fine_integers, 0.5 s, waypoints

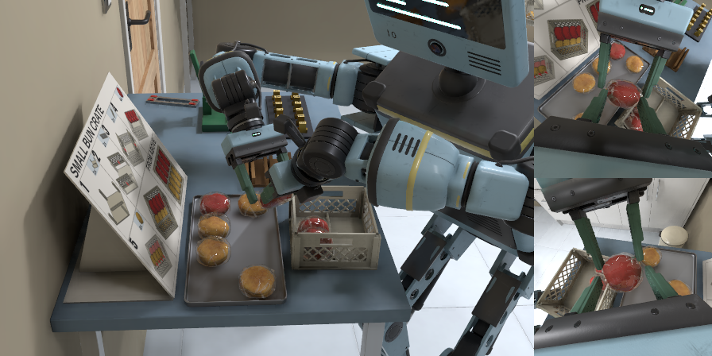R 507 -124 135, 15 73 -67, 98 -20 0, 75. L 514 -91 151, -13 -66 -74, -98 20 -1, 53. Base. Camera 1172 625 756, -57 -65 -51, -76 65 1
50652,-12391,13522,-19214,-15671,-8533,7480,51361,-9081,15077,15890,-19415,6156,5317,0,0,0

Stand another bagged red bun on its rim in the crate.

50413,-22074,14355,-22895,-13627,-6704,7480,50034,-7688,17256,10811,-24192,6661,5028,-41,-33,-6
